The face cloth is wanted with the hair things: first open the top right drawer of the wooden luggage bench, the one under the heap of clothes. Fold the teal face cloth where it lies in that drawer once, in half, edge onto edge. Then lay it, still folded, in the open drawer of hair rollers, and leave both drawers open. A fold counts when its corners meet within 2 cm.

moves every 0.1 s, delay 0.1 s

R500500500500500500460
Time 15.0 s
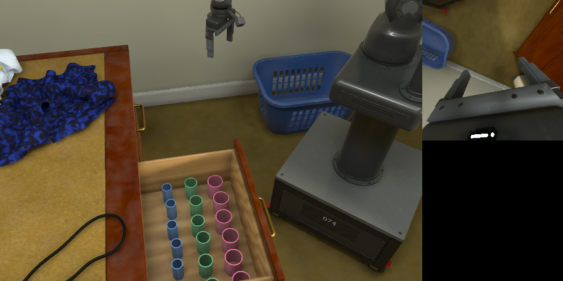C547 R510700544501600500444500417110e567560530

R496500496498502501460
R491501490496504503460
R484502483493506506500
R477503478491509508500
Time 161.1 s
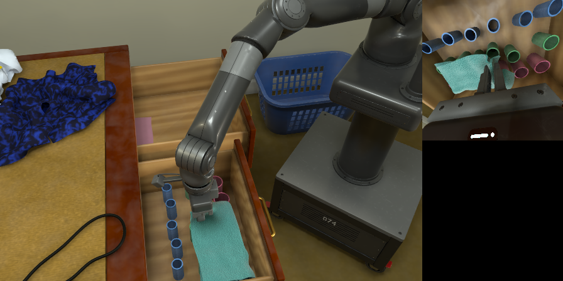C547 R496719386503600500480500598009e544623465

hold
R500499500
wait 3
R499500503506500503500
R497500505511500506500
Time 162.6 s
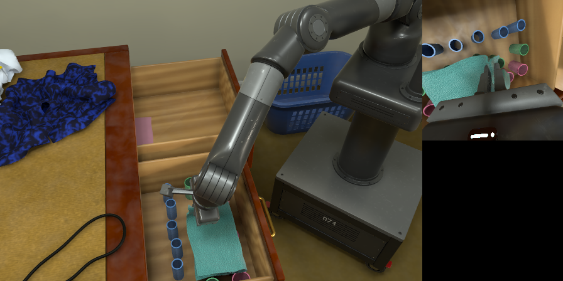C547 R493720391480591536481460590009e554625448

R497505507515498508500
R498505506513498506500
R499503504508499504500
hold
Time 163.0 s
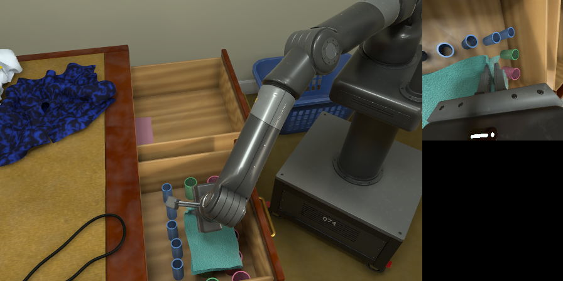C547 R492723394470579553484441579009e559633440

R500499500502500501500
hold
hold
R500500501
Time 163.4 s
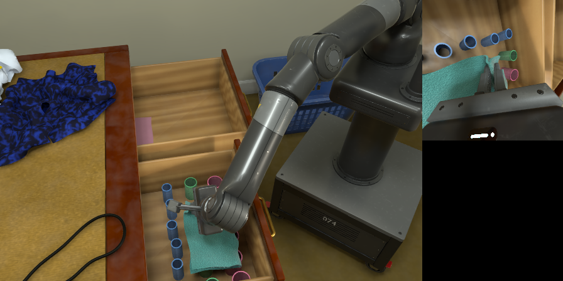C547 R492723394468577555485438577009e561635439

hold
R500502501500500500500
R500505501
R500508501499500500500
R500508501497500499500
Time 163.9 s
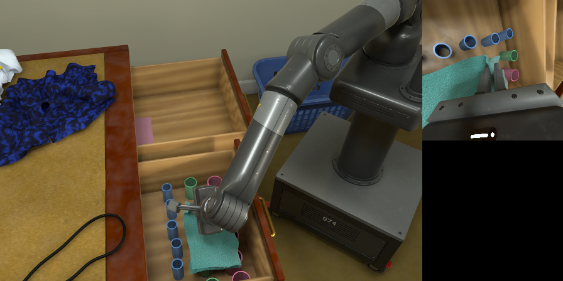C547 R492724395468577555484439578009e560636439

R500506501493500497500
R500505499489501494500
R500504499486502492500
R501503498484503492500
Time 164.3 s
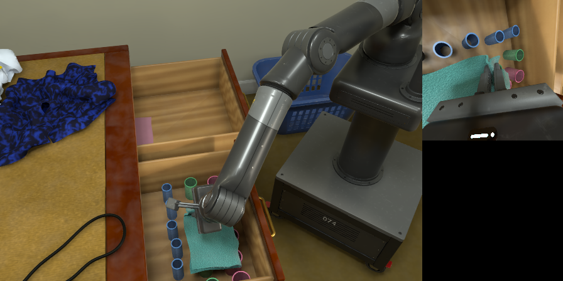C547 R492727395472584547482447583009e557633443

R501503498483503492500
R501502497483502491500e480489532
R501502498483502491500
R501502498484502491500
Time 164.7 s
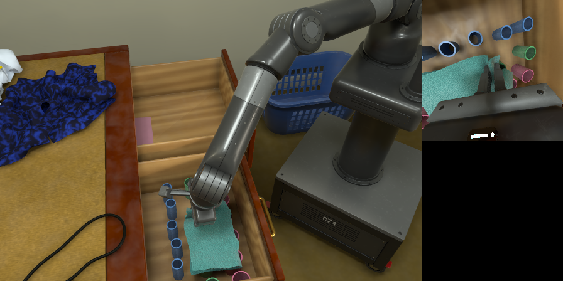C547 R492728394484595528480470593009e549627454

R501502498484502491500
R500502499484502492500
R500501499488501494500
R500500499494501497500
